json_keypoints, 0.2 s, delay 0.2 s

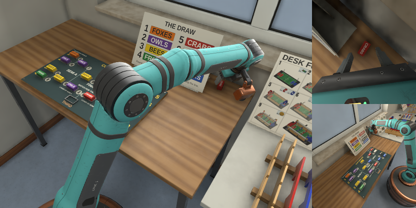R 923 -9 855, 17 38 -91, 91 -41 0, 67. Camera 108 -400 1556, 49 51 -71, 72 -69 0
{"arm": {"points": [902.8, -54.7, 963.4, 883.5, 9.5, 854.7, 962.9, -26.7, 854.3]}}

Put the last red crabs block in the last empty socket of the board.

{"arm": {"points": [906.7, -46.9, 949.6, 886.8, 17.2, 840.9, 966.5, -18.3, 840.4]}}
